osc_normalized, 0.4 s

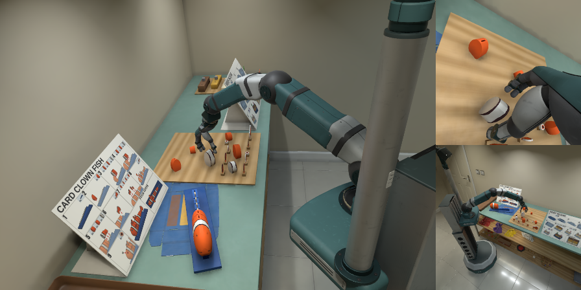R 747 137 911, -20 -12 -97, 93 28 -23, 70, tips 16 5 125, 24 90 126, 6 90 126. Base. Camera -328 586 1637, 77 -36 -52, -47 -88 -9

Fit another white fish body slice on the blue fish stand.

[-0.004, -0.002, -0.171, 0.000, 0.000, 0.000, -0.19, 0.001, 0.039, -0.002, -0.003, -0.016, 0.001, 0.000, -0.016, -0.003, 0.000, 0.000, 0.000]
